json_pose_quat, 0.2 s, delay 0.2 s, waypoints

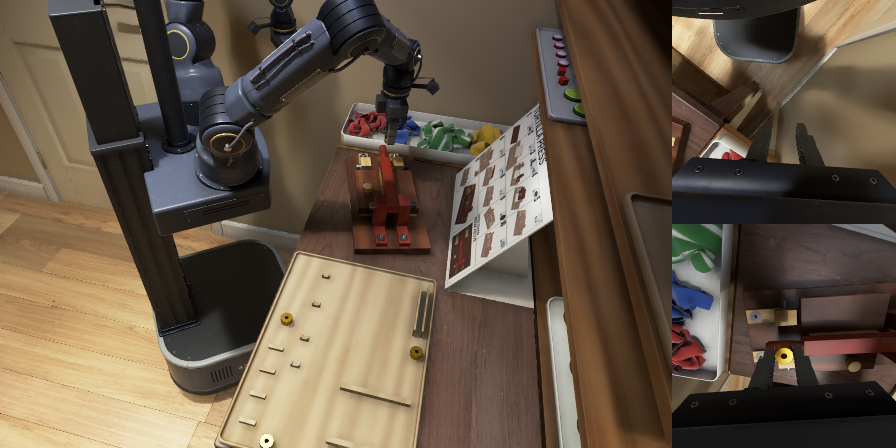R 476 -176 903, 0 0 -100, -34 -94 0, 24. L 316 178 938, 0 0 -100, 0 100 0, 30. Base. Camera -89 -1067 1601, 31 65 -70, 92 -40 3
{"right": {"position": [0.476, -0.176, 0.903], "rotation": [0.002, 0.985, -0.170, -0.002], "gripper": 0.024}, "left": {"position": [0.316, 0.178, 0.938], "rotation": [0.002, 0.001, 1.000, 0.001], "gripper": 0.030}, "base": [0.000, 0.000, 0.000]}

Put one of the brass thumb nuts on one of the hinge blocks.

{"right": {"position": [0.523, -0.138, 0.854], "rotation": [-0.001, 1.000, -0.017, 0.001], "gripper": 0.000}, "left": {"position": [0.315, 0.178, 0.938], "rotation": [0.001, 0.002, 1.000, 0.000]}}
